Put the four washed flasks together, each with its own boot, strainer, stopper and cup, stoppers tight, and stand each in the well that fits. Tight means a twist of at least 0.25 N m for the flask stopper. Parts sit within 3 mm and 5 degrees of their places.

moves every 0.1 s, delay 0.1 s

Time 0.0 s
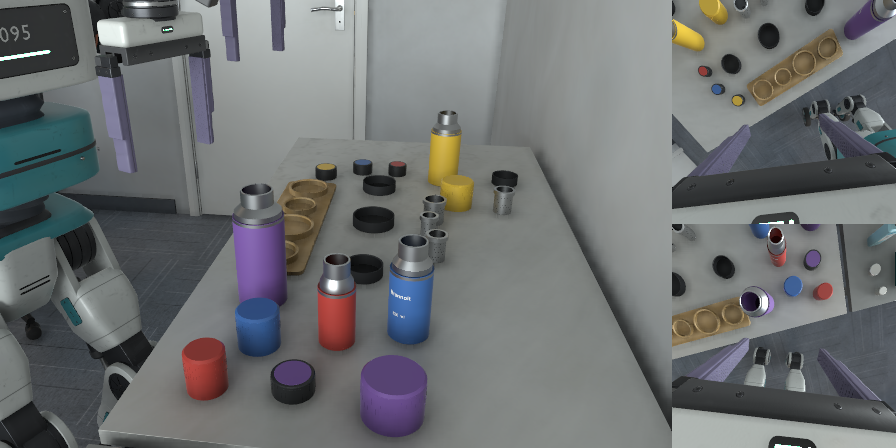C526 R444568436500600499447499415128e382501393 L462553541500600500447500415128e420502602

hold
B500500502
B500500508
B500500516
B500500523
L500500501 B500500531
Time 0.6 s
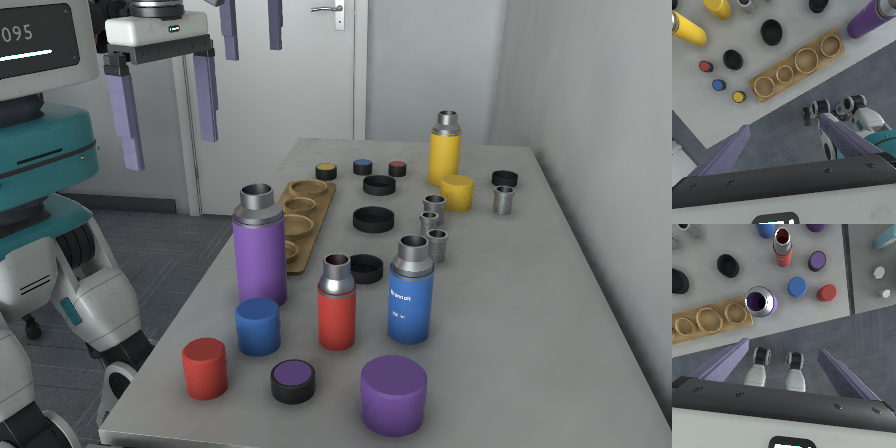C526 R446568440500600499451499413128e387501395 L460553546500600500450500413128e416502605

B500500538
R500500501 B500500545
B500500552
B500500558
L499500501 B500500563
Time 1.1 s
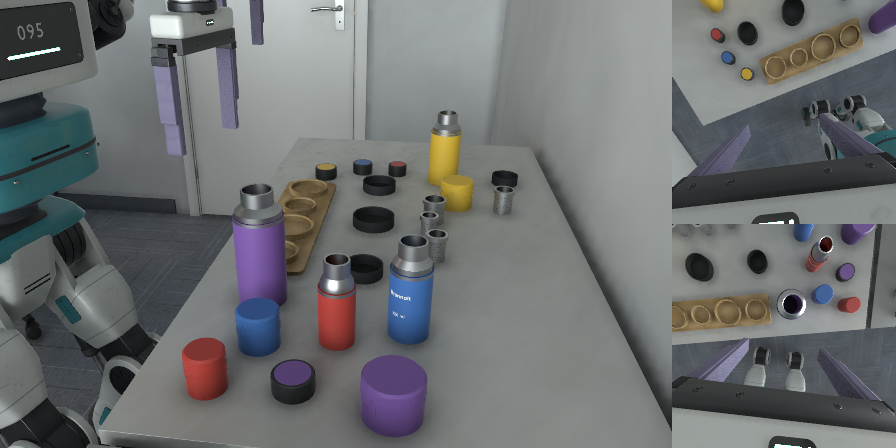C526 R454568458500600499467499406128e404501403 L449553565500600500467500406128e395502615

R500500501 B500500568
B500500572
B500500576
B500500578
B500500581
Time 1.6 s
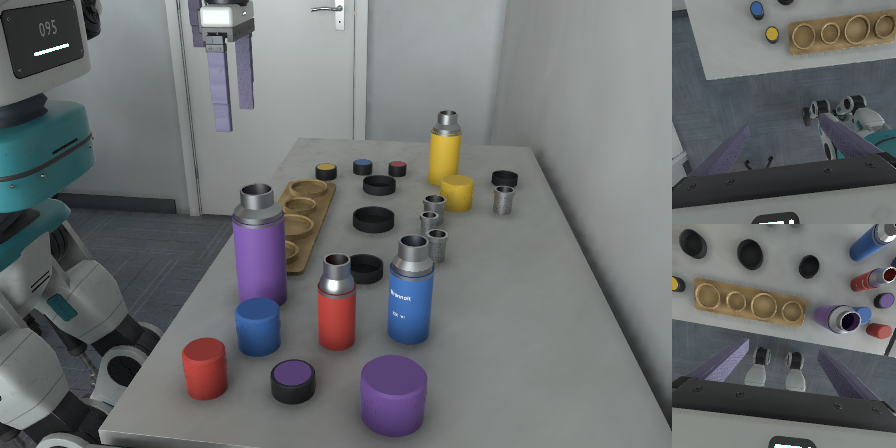C526 R460568489500600499495499400128e427501422 L425553590500600500494500400128e359502623

B500500582
B500500583
B500500583
B500500582
B500500580
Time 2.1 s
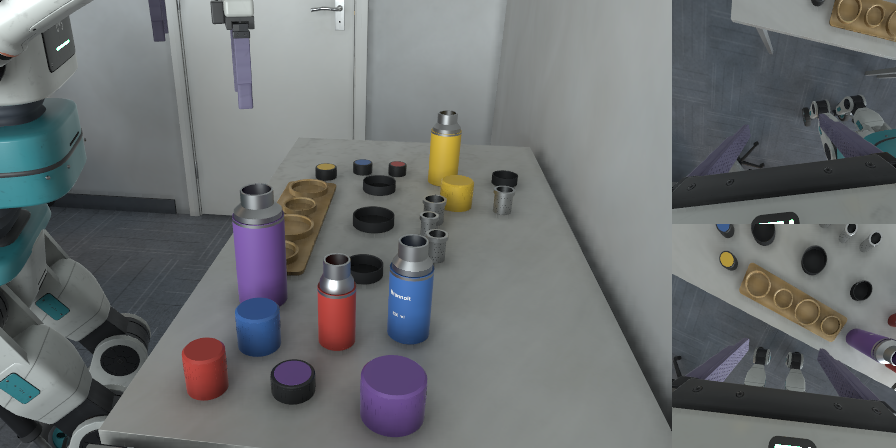C526 R456568523501600499526499403128e446501449 L392553608500600500525500403128e319502619

B500500578
B500500575
B500500571
B500500567
B500500562
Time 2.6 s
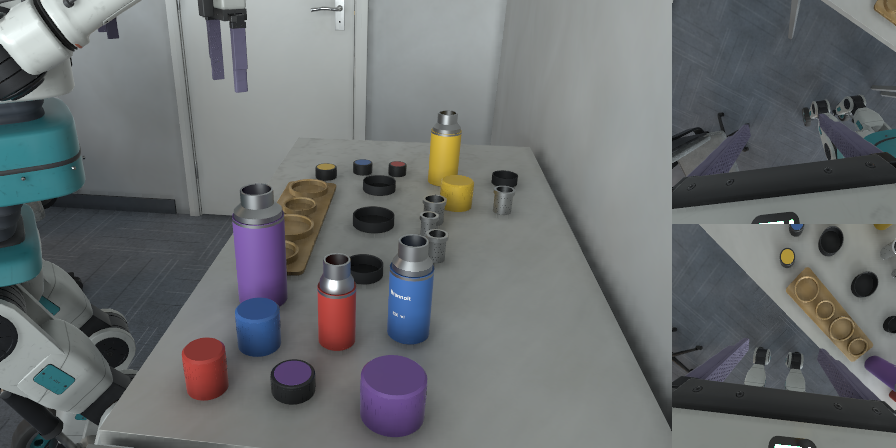C526 R444568552501600499552499414128e454501478 L358553616500600500551500414128e285502606

B500500556
R501500500 B500500550
L501500500 B500500544
B500500537
B500500529
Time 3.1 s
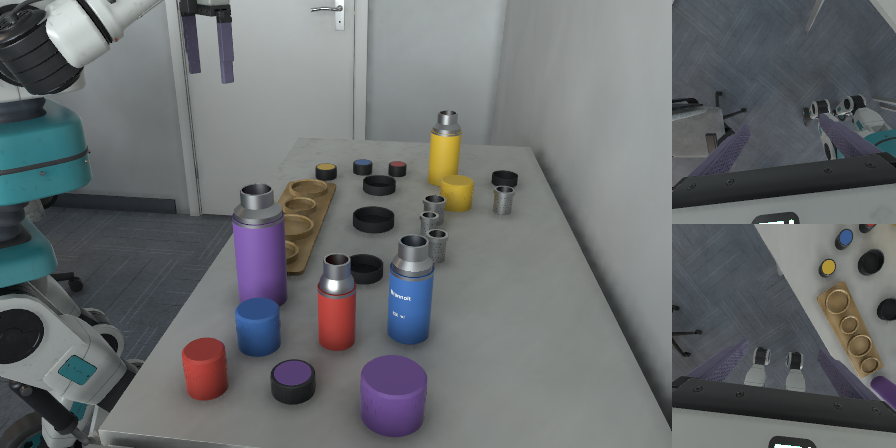C526 R432568568501600499566499425128e456501497 L336553615500600500566500425128e266502592

B500500522
B500500514
R501500499 L501500500 B500500506
B502500498
B505500488
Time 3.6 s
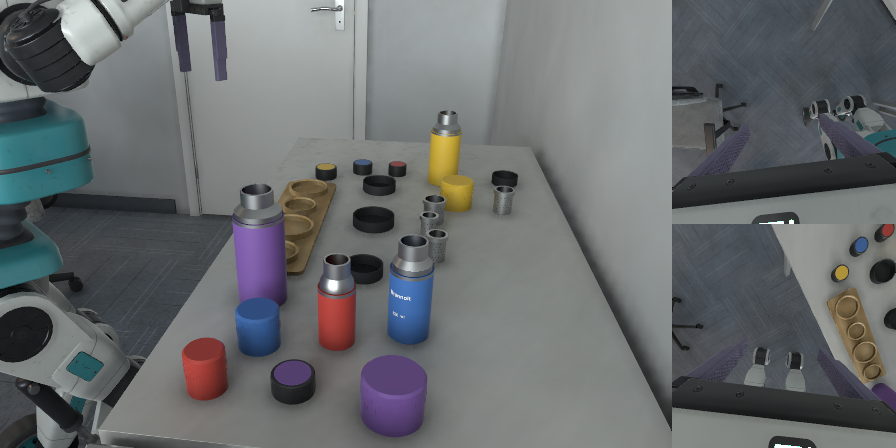C526 R429568571501600500570499428128e456501501 L331553614500600500569500428128e263502589

B509500478
R501500500 B514500467
L501500500 B518499458
L502500500 B522499450
B525499443
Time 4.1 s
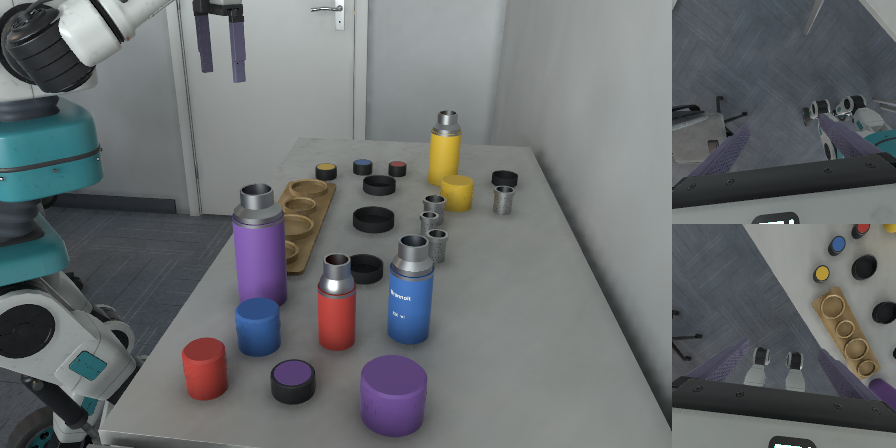C526 R445568565501600500559499420128e462501492 L354553621500600500559500419128e282501605

B527498436
L501500501 B529498430
R501500499 B532498425
R501500499 B533498422
B534497421
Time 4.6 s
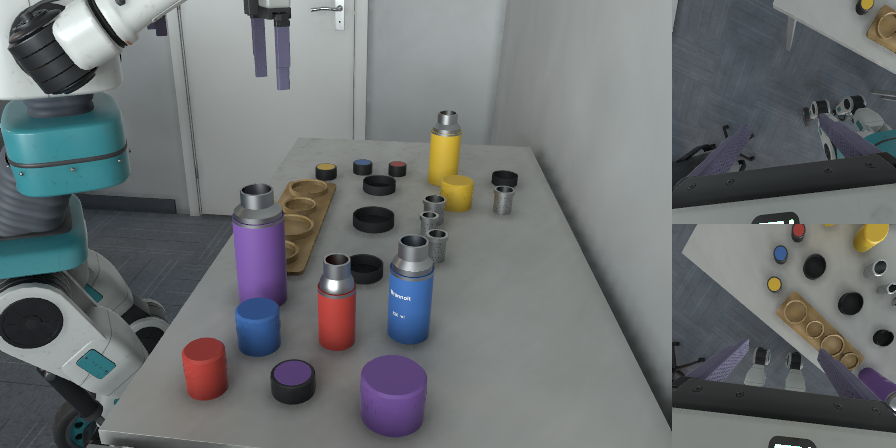C526 R474568547501600499536499407128e471501472 L401553626500600500535500406128e328501629

L500500499 B534497421
B533497422
B532498423
B531498427
B529498432
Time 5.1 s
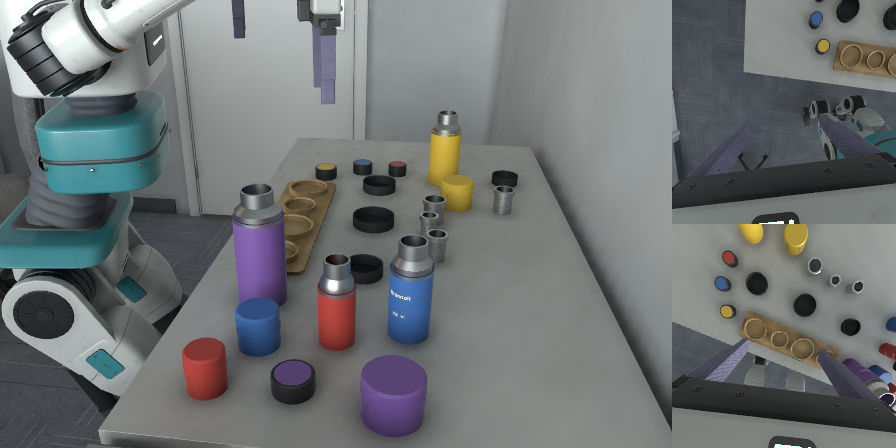C526 R498568519500600499507499400128e474501448 L452553615499600500506500400128e383501640

B526498438
R499500500 B523499444
B520499452
L499500501 B516500461
B512500471
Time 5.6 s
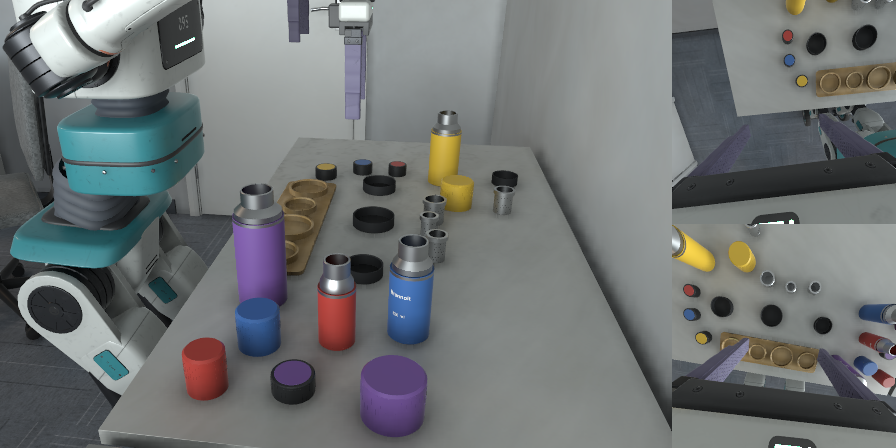C526 R510568496500600499487499401128e471501432 L484553600499600500486500401128e421501638

B508500481
R500499501 B504500491
R500500502 L499500501
hold
hold
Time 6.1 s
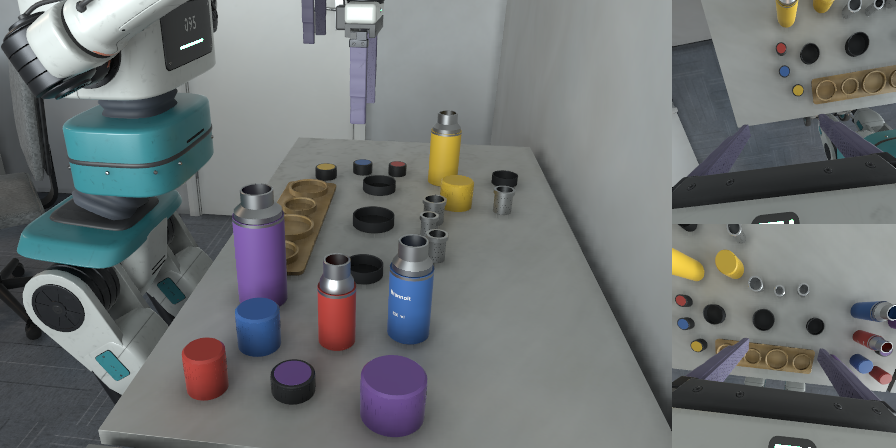C526 R511568493500600499483499401128e471502430 L488553597500600500483500401128e427502637

hold
hold
hold
L500502502499499500500
L502504503498497500500
L503507504496495500500
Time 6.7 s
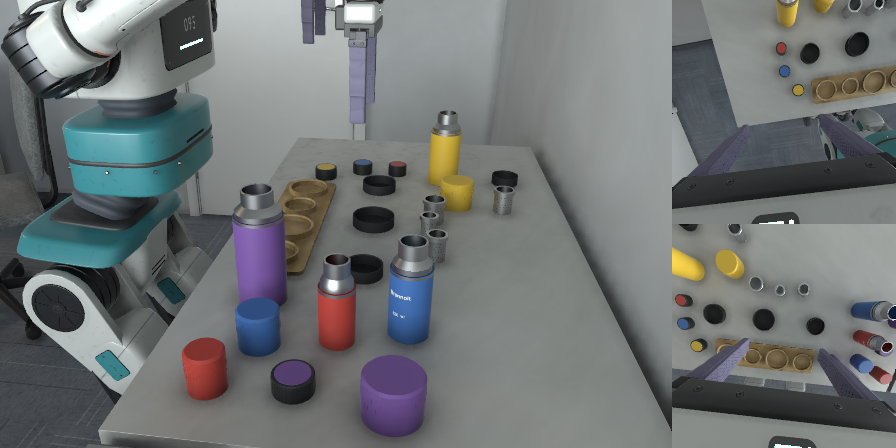C526 R511568493500600499483499401128e471502430 L488553598500600499484499401128e427503638

L504510505495494500500e500520509
L505512505494493500500e500525511
L506515504493493500500e503528510
L508518501492493501500e506531510
L510521497492493501500e511533508
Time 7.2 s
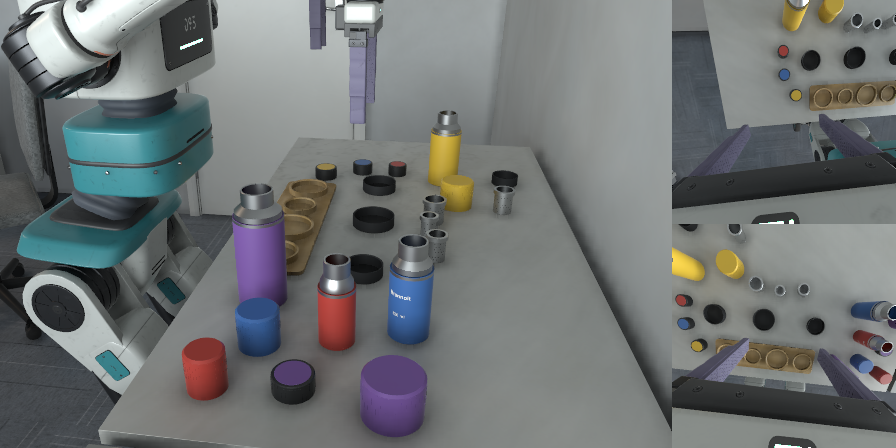C526 R511568493500600499483499401128e471501430 L491560600501599487496487401128e428517643

L513523493493493502500e516533506
L515523488494495503500e522534504
L516523483495497503500e527532501
L518522479496498503500e531529497
Re500500500 L519519475498500503500e535524493
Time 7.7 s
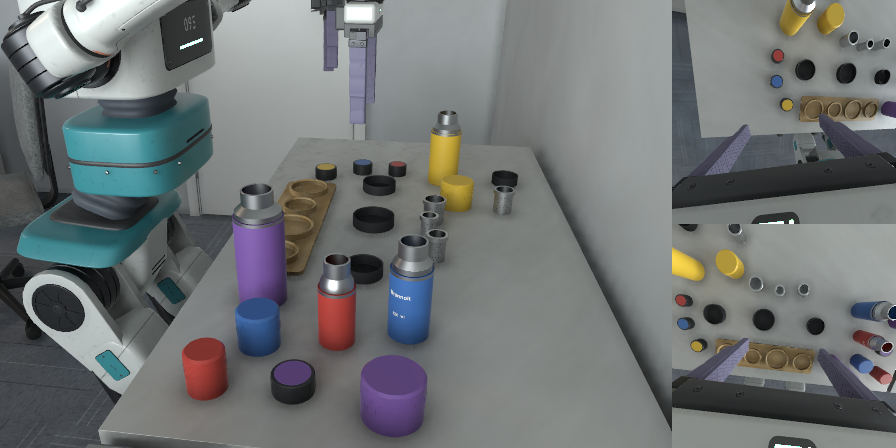C526 R511568493500600499483499401128e471502430 L499572593498597475507475403128e441534644

L519516472501501502500e538517491
L520512471503502501500e539511488
L518511472504502501500e537505486
L517507474506503499500e535499484
L516503477508503498500e532494484
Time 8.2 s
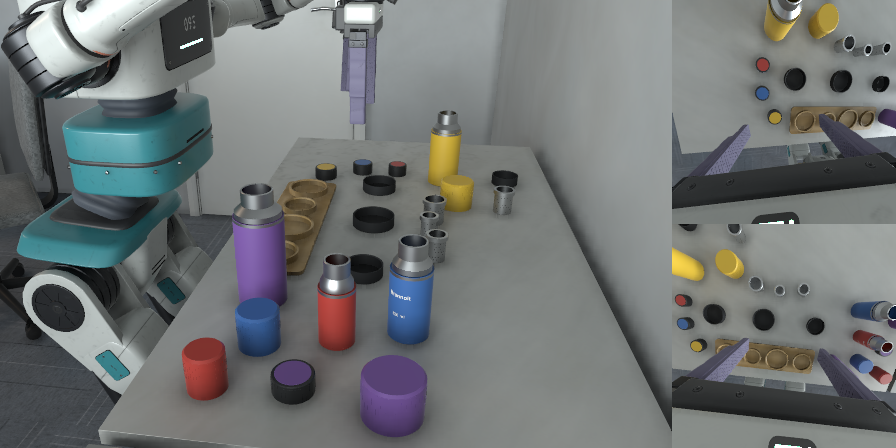C526 R511568493500600499483499401128e471502430 L509580579493598479505479402128e461540636

L515501480508502498500e529491484
Re500500500 L514500484508501497500e523489484
L512499488508501497500e518489487
L510498491507501497500e515489488
L507498493505501497500e511489490
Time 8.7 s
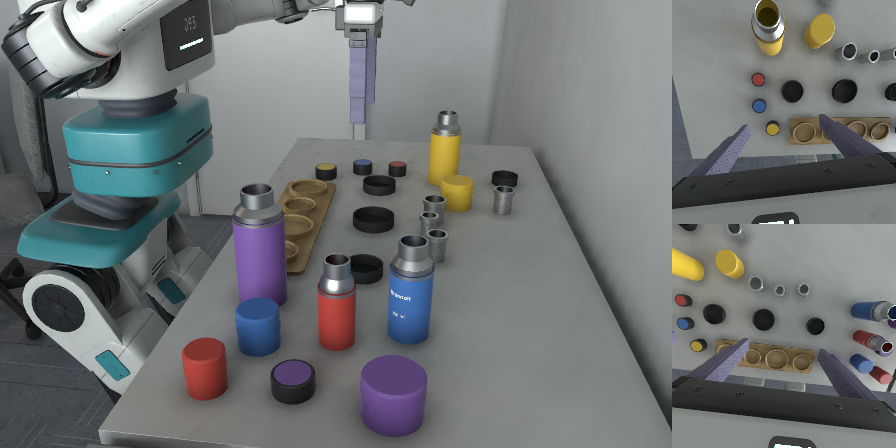C526 R511568493500600499483499401128e471502430 L517580569497600495501495400128e474534628

L505498496504501498500e507494494
L503498498502500499500e504495496
L501500499501500499500e501498499
hold
hold
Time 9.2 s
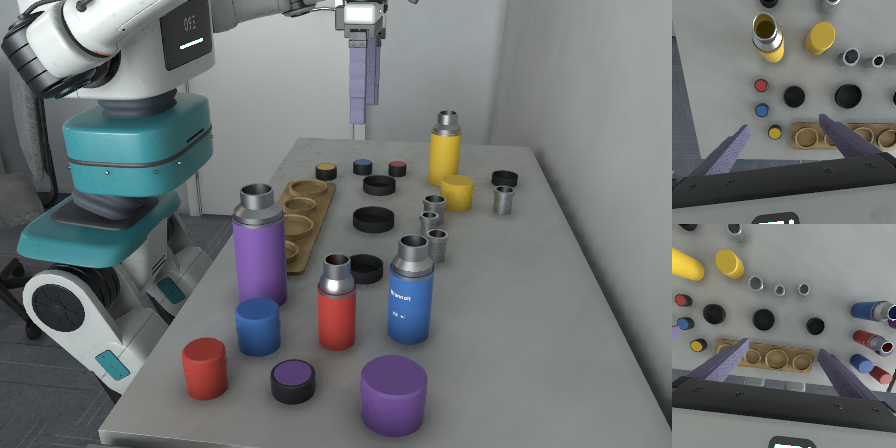C526 R511568493500600499483499401128e471501430 L519579568500600500500500400128e476532626

hold
R497501496
R492502491
R484503481
R477504473
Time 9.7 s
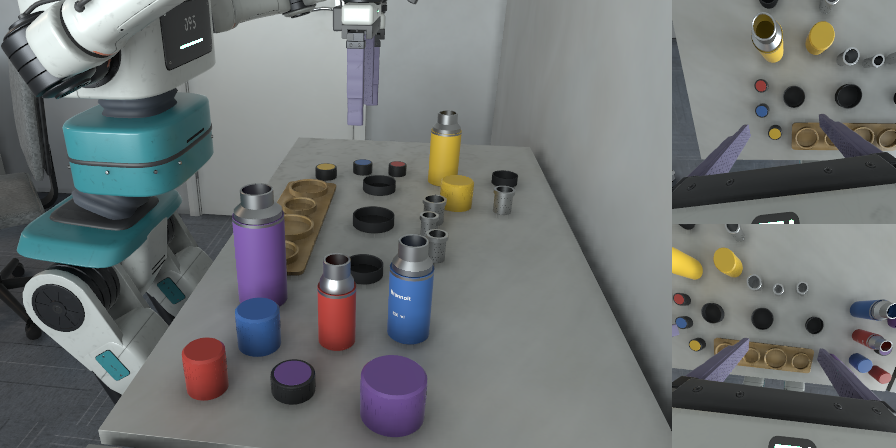C526 R509569490500600499483499401128e469501424 L519579568500600500500500400128e476532626

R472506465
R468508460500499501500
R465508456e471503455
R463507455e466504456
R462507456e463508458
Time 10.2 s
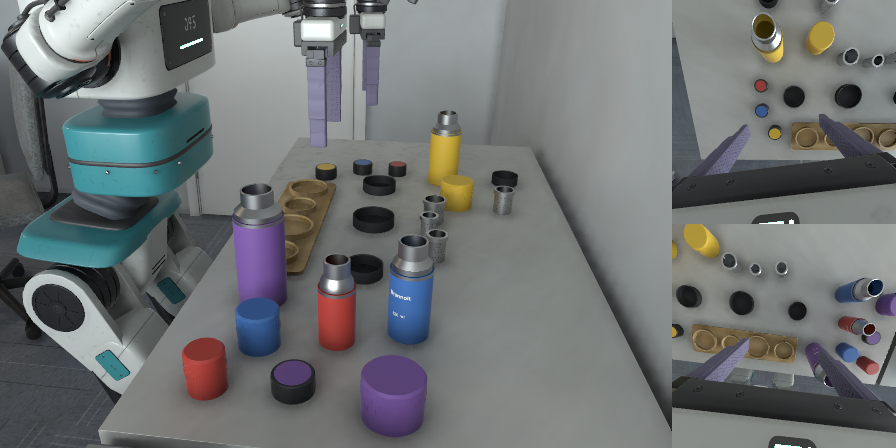C526 R492573469501600500484500401128e455503400 L519579568500600500500500400128e476532626

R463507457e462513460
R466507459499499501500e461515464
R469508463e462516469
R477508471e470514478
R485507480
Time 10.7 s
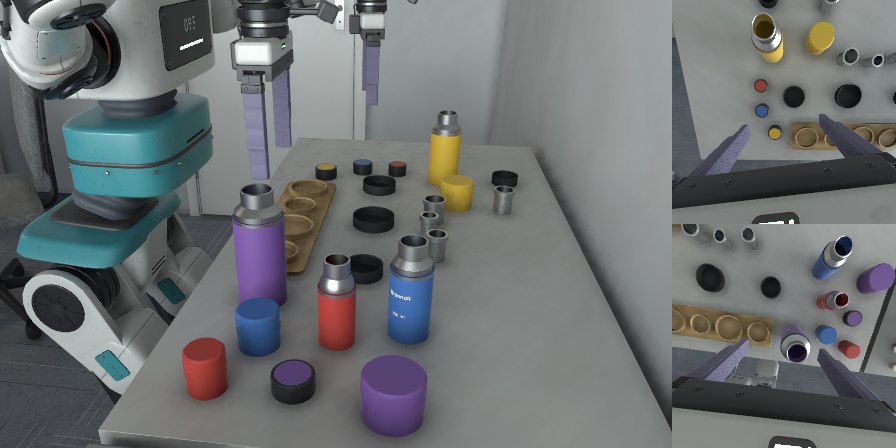C526 R474577448501600500485500401128e434511382 L518579568500600500500500400128e476532626

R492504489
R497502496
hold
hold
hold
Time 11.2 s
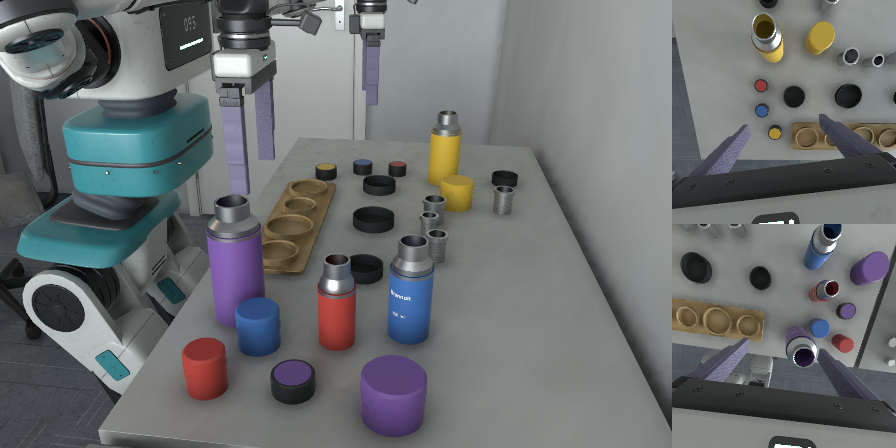C526 R471578444500600499485499401128e431513380 L519579568500600500500500400128e476532626

R497500496
R494501491
R490501485
R486500481
R486499481
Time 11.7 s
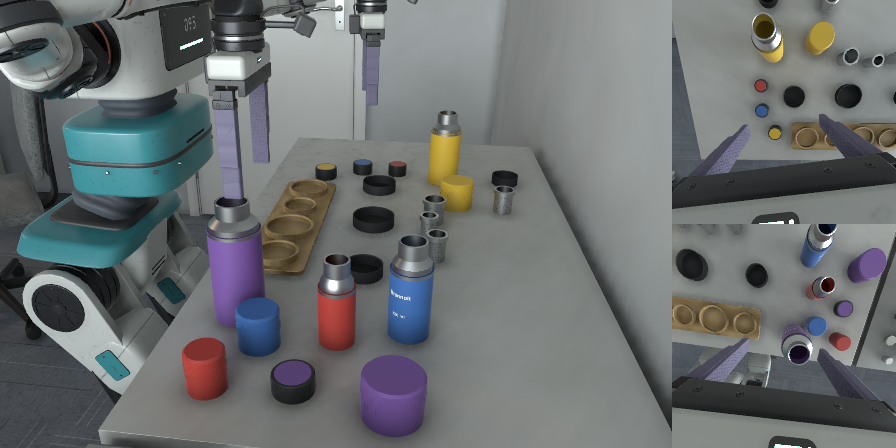C526 R467579439500600499485499401128e424517377 L519579568500600500500500400128e476532626

R490499484
R494500491
R498501496
hold
R500500500
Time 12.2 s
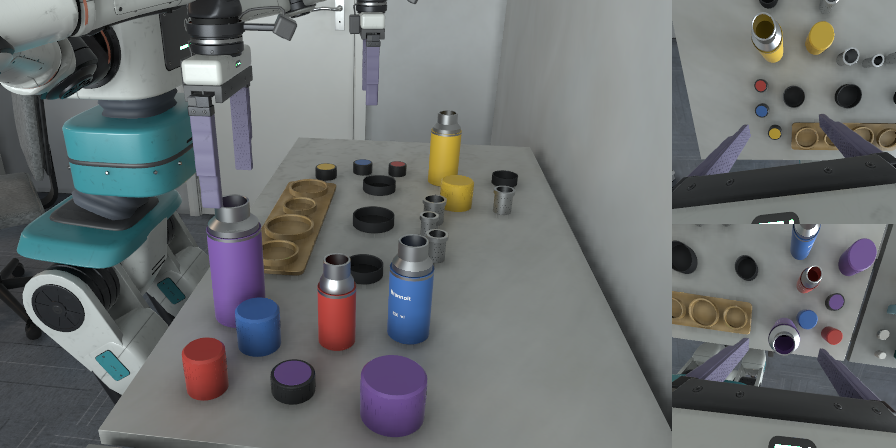C526 R464578434500600499485499401128e418520375 L519579568500600500500500400128e476532626

hold
hold
R500506500500500500470
R500514500
R500525500
R500534501
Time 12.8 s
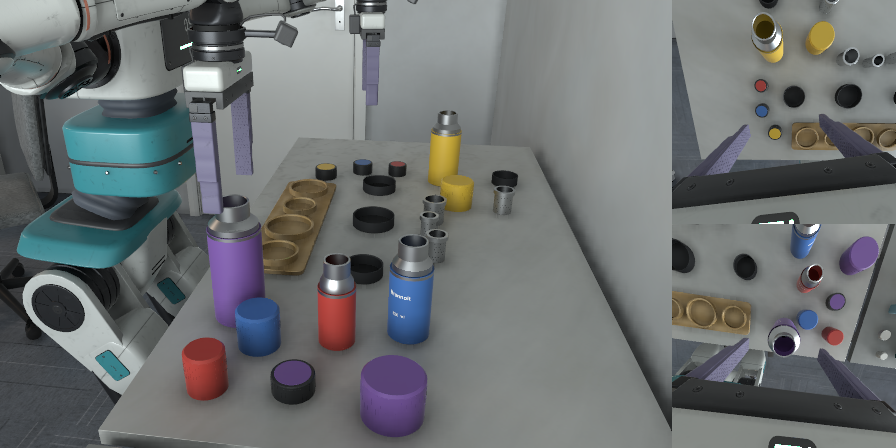C526 R464583434500600499485499401128e419522374 L519579568500600500500500400128e476532626

R500540501e501511498
R499541500e500510498
R499534500e500508498
R499525500 L500500500
R500515500
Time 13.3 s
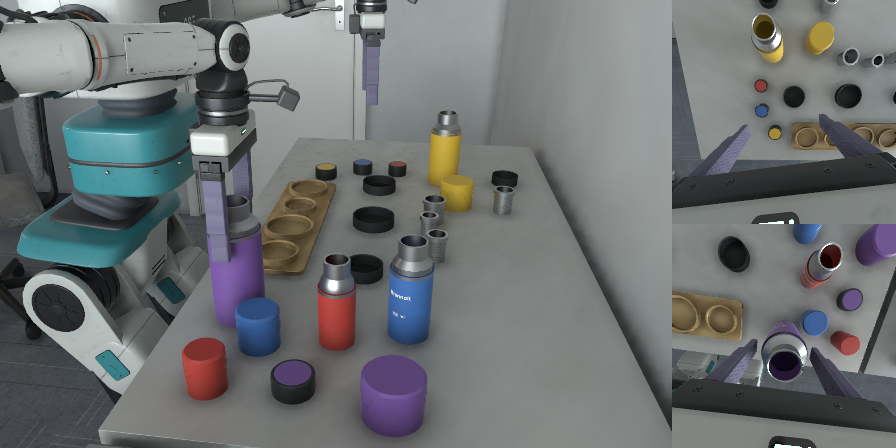C526 R463603434500600499485499401098e420527374 L519579568500600500500500400128e476532626

R500507500
hold
hold
hold
R501500500500500500460
R501500500500500500460
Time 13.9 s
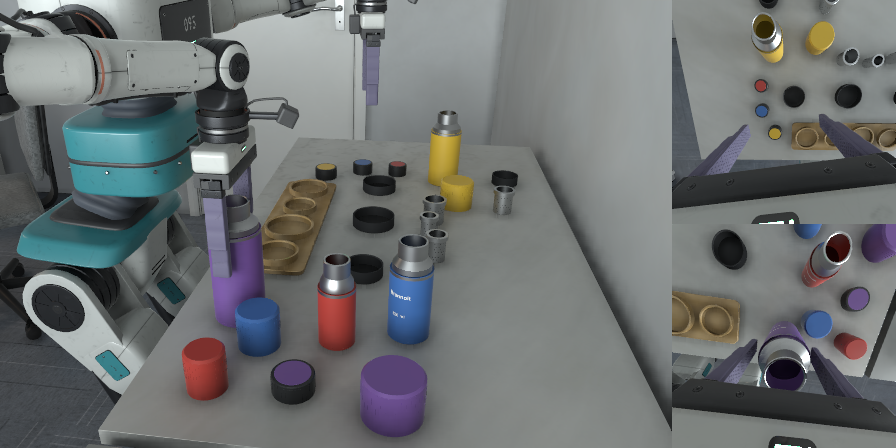C526 R463606434500600499485499401098e420528374 L519579568500600500500500400128e476532626

R500500500500500500460
R499500500500500500460
R500500500500500500490
R500500500500500500490
R500498501500500500490
R501494502
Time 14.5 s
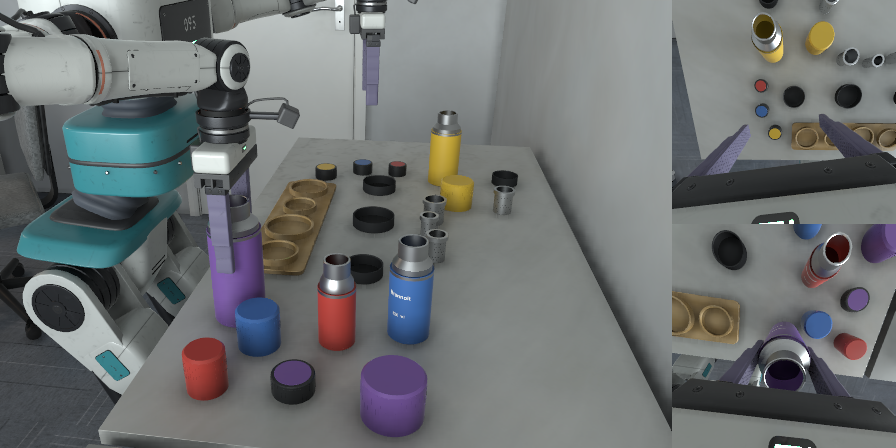C526 R463606434500600499485499401075e420528374 L519579568500600500500500400128e476532626

R505489507
R511484513
R517482523
R523483534
R527486542e551477528
